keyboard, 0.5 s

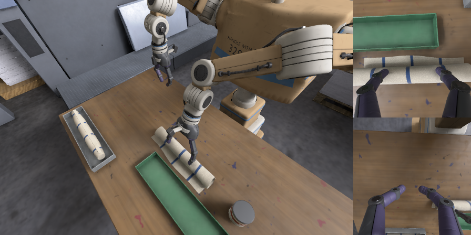R -81 454 589, 0 100 0, 65 0 -76, 28, tips 0 -23 146, 0 22 146. L -22 543 286, -28 93 -24, -66 0 75, 104, tips 0 60 146, 0 -60 147. Base. Camera 596, -4 77 63, 100 6 0

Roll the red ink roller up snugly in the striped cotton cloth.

R> x1 L> a18 f8 s15 k1 j1 x1
